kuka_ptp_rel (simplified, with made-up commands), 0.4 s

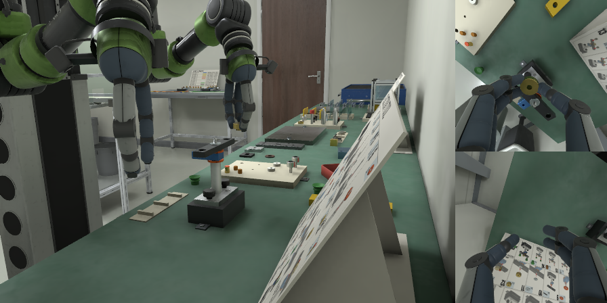R joints 11 -5 121 -29 -87 -137, 443 -348 212, 0 0 -100, -50 87 0, 38, tips 0 -28 145, 12 27 147, -12 27 147. L joints -25 -4 118 14 -79 159, 429 32 195, -4 4 -100, 67 -74 -5, 20, tips 0 18 144, 12 -19 146, -12 -18 146. Torso joints 816. Base. Camera 711 -693 313, -39 89 -23, 92 39 -3

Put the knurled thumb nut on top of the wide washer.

R: PTP_REL {A1 -0.02, A2 0.05, A3 -0.07, A4 -0.01, A5 0.00, A6 0.02}
L: PTP_REL {A1 -6.71, A2 -1.10, A3 -0.23, A4 -3.52, A5 2.08, A6 4.89}
L: GRIP(5.6)
